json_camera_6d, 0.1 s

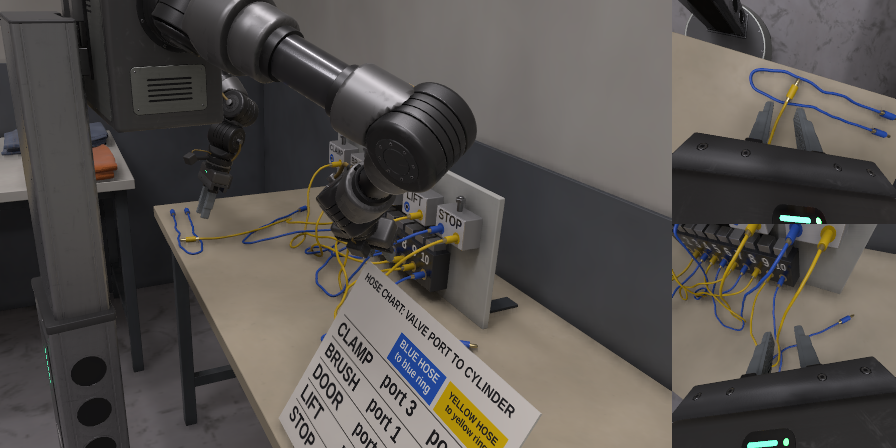R 83 53 1202, 33 44 84, 87 21 -45, 30. L -349 -33 1668, -33 92 20, -45 -34 82, 30. Base. Camera 687, 3 -93 -37
{"right": {"position": [0.083, 0.053, 1.202], "rotation": [0.371, -0.874, 0.314, 0.869, 0.207, -0.450], "gripper": 0.030}, "left": {"position": [-0.349, -0.033, 1.668], "rotation": [-0.828, -0.180, -0.532, -0.455, -0.341, 0.823], "gripper": 0.030}, "base": [0.000, 0.000, 0.000]}

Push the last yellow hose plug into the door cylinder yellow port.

{"right": {"position": [0.084, 0.053, 1.202], "rotation": [0.371, -0.874, 0.314, 0.868, 0.207, -0.450], "gripper": 0.030}, "left": {"position": [-0.372, -0.023, 1.671], "rotation": [-0.886, -0.236, -0.399, -0.301, -0.361, 0.883], "gripper": 0.030}, "base": [0.000, 0.000, 0.000]}
